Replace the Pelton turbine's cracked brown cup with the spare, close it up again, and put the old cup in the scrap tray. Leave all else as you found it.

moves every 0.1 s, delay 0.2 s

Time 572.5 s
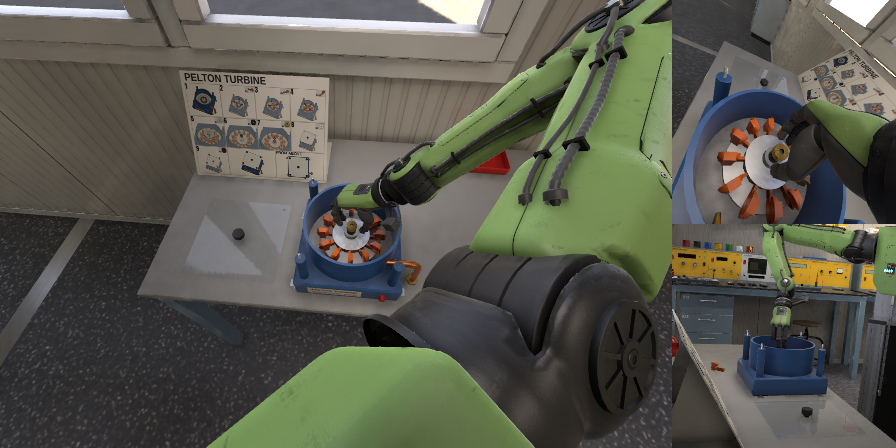C557 R509641340500600496418503558040t515520624i524574626m507574625r490540566e579536330 E463557

R498500500498517495500
R498500500500516495500
R499501500502515496500
R499501499503515497500
R499501499504515499500
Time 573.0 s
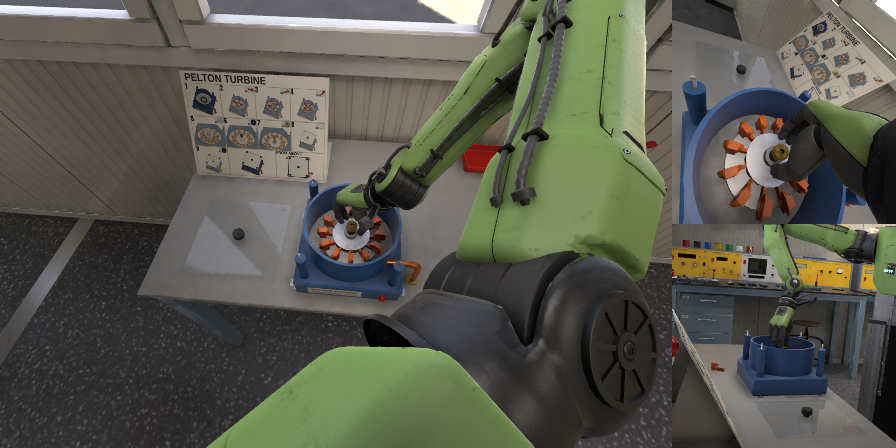C557 R509641340505600492440510579040t515520624i524574626m507574625r490540566e561529339 E463557

R499500499504514501500
R500500499504512502500
R501500499502507501500
hold
hold
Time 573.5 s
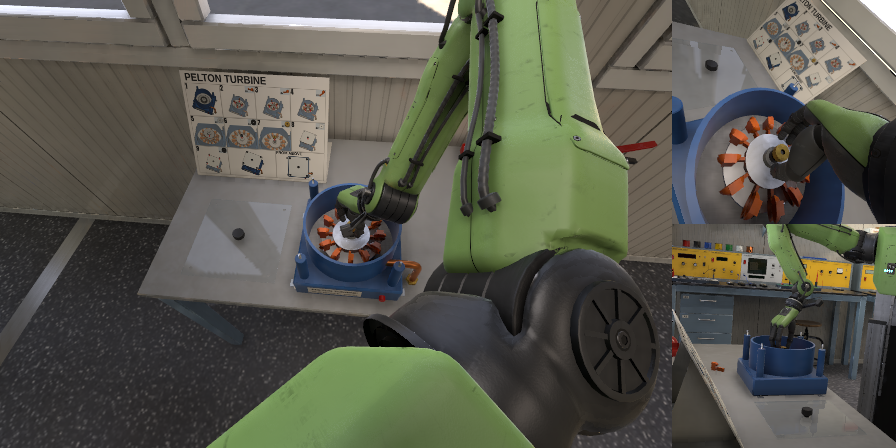C557 R509641340504600497459504591040t515520624i524574626m507574625r490540566e547528343 E463557

Rt500505500i500495500m500496500
hold
Rt500505500i500494500m500496500
Rt500504500i500494500m500496500
Rt500504500i500494500m500496500
Rt500504500i500494500m500496500
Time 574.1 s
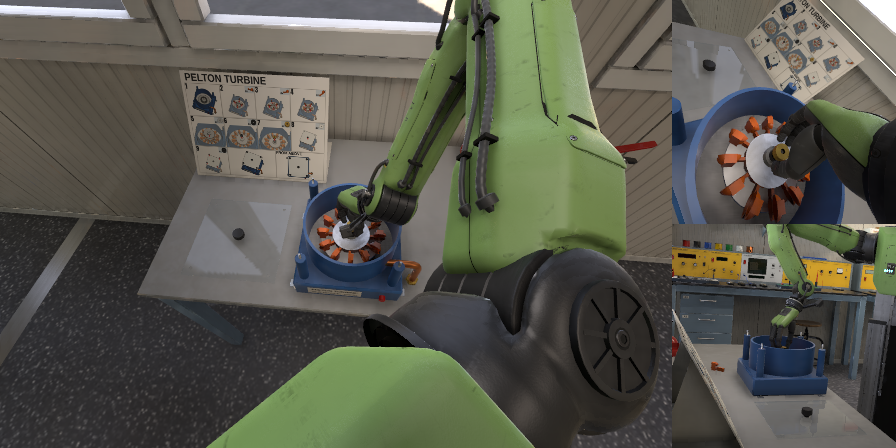C557 R509641340504600497459504591030t515525624i524568626m507570625r490540566e547528343 E463557

Rt500505500i500494500m500495500
Rt500505500i500499500
R500500500500499500500t500499500m500495500
R500500500499495499500t500505498i499494498m500499499
R500500501497490499500t501513496i498490497m499496498r500500498
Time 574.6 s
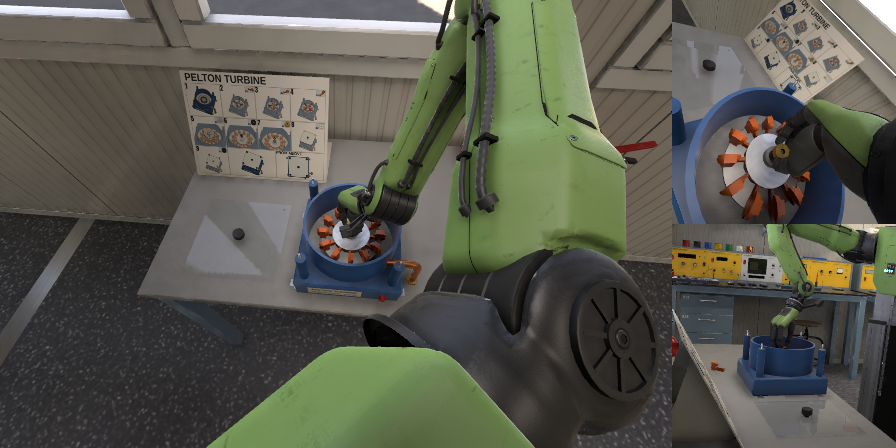C557 R509641340504600497459504591020t515529625i524563626m507565625r490540566e547528343 E463557

R500500501496487499500t501517495i498489497m499494497r500500497
R500499500496486500500
R501499500497485502500t501518495i498489497m500494498r500500497
R501499500498484503500t501519494i498488496m500493497r500500497
R501499500499484504500t501521493i498487496m500492497
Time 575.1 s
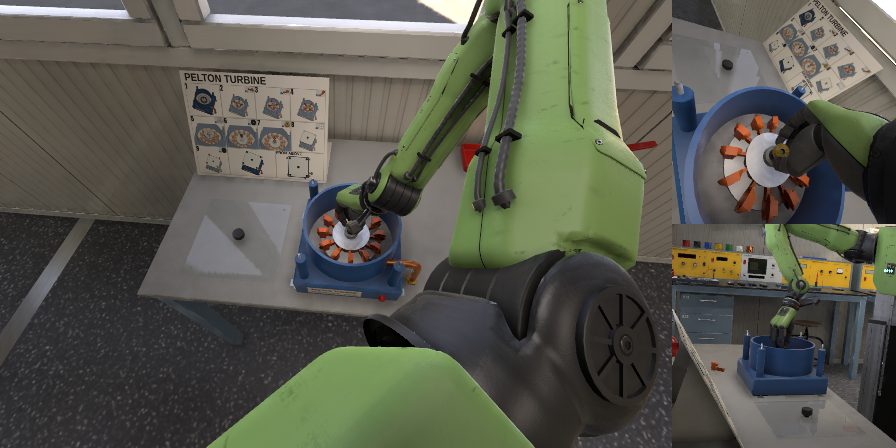C557 R509641340506600492441510581018t515530624i524562626m506563624r490541563e561529339 E463557

R501499500501484505500r500500497
R500499500503483505500i497486495
R500500499504482504500r500501497
R499500499505482502500
R499501499505482500500
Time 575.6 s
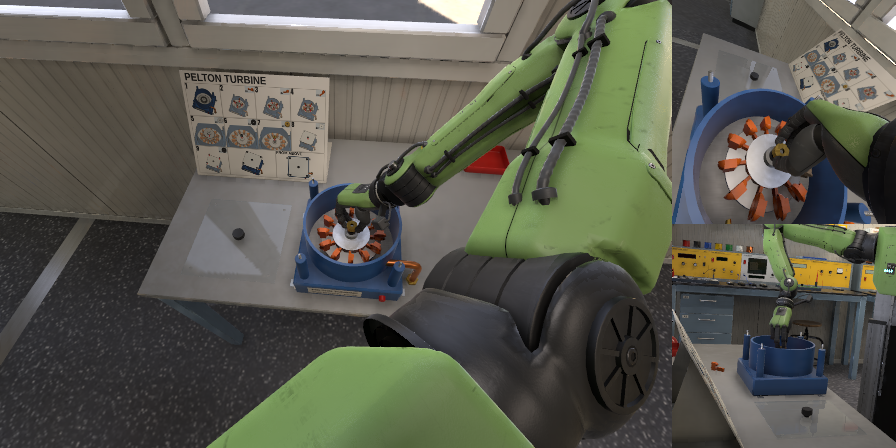C557 R509641340500600494420504559017t516531624i524562626m506563625r490541559e579536330 E463557

R499501499504482500500t500520493r500501498
R499501500502482500500
R499502501500482500500
R500501501498481500500
R500500501498481500500
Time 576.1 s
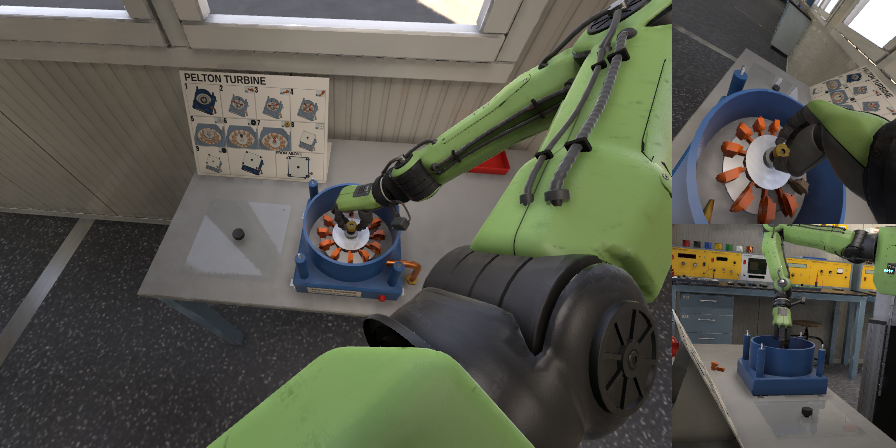C557 R509642340500600501406500533017t514530624i524561626m506563625r490542556e580537330 E463557

R501500501500481500500t502521493i498488496r499501500
R500499500502482499500
R500499499503482498500
R500499499503482497500
R499498500503482497500
